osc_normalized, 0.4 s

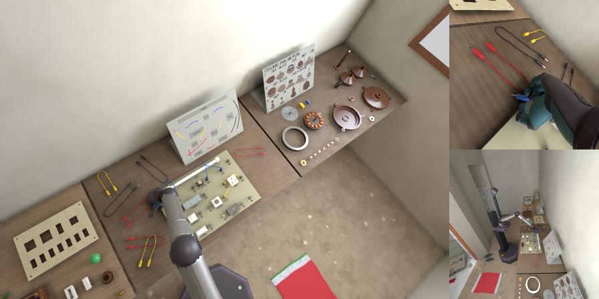R 663 162 11, -21 0 -98, 75 64 -16, 10, tips 18 29 106, 18 65 108, 7 44 74, -10 40 66, -21 39 60. Base. Camera 355 14 1323, 35 -20 -91, -31 -95 9

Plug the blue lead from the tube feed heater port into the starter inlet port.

[0.005, 0.019, -0.015, 0.023, 0.032, 0.000, 0.78, 0.000, 0.000, 0.000, 0.000, 0.000, 0.000, 0.000, 0.000, 0.000, 0.000, 0.000, 0.000, 0.000, 0.000, 0.000, 0.000, 0.000, 0.000]
